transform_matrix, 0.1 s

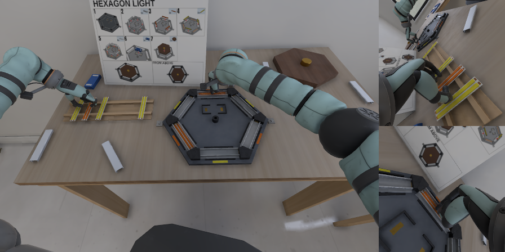R 644 48 28, 1 0 -100, 92 38 1, 0, tips 18 37 67, 15 40 104, 5 37 62. L 490 485 23, 0 0 -100, -21 98 0, 16, tips 14 -19 90, 14 -59 92, 5 -37 62. Base. Head 12 46. Camera 145 19 493, 57 14 -81, 21 -98 -3
right matrix: -0.382 0.924 0.007 0.644 0.924 0.382 -0.003 0.048 -0.006 0.005 -1.000 0.028; gripper: 0.000; thumb: 0.018 0.037 0.067; index: 0.015 0.040 0.104; middle: 0.005 0.037 0.062
left matrix: -0.977 -0.214 0.000 0.490 -0.214 0.977 -0.003 0.485 0.001 -0.003 -1.000 0.023; gripper: 0.016; thumb: 0.014 -0.019 0.090; index: 0.014 -0.059 0.092; middle: 0.005 -0.037 0.062
base: 0.000 0.000 0.000
head: 0.210 0.802

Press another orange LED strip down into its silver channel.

right matrix: -0.382 0.924 0.006 0.644 0.924 0.382 -0.004 0.048 -0.006 0.004 -1.000 0.027; thumb: 0.018 0.038 0.068; index: 0.014 0.043 0.105; middle: 0.005 0.036 0.063
left matrix: -0.977 -0.214 0.000 0.491 -0.214 0.977 -0.003 0.483 0.001 -0.003 -1.000 0.019
